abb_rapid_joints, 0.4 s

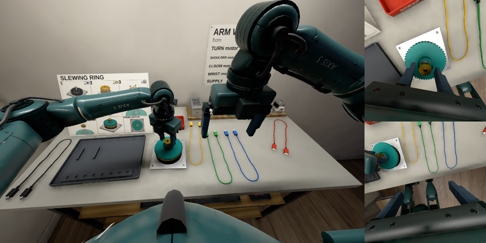R joints 95 39 -66 123 -71 110 -92, 327 -133 255, 0 0 -100, 0 -100 0, 110. L joints 84 21 -86 97 -95 92 -141, 441 36 97, 0 -1 -100, -60 -80 0, 45. Torso joints 408. Base. Camera 113 -5 484, 75 -4 -66, -6 -100 0
T_ROB_R: MoveAbsJ [94.9,39.2,-65.7,123.4,-70.8,110.3,-91.6], vmax, fine, tool0;
T_ROB_R: g_MoveTo 110.0;
T_ROB_L: MoveAbsJ [84.3,21.2,-86.3,96.8,-95.2,91.8,-141.3], vmax, fine, tool0;
T_ROB_L: g_MoveTo 45.3;
Set_torso [408.4];
Set_base [0.0,0.0,0.0];

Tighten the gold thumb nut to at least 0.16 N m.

T_ROB_L: MoveAbsJ [83.6,21.1,-85.6,96.9,-95.9,92.5,-112.6], vmax, fine, tool0;
Set_base [-0.1,0.0,0.0];
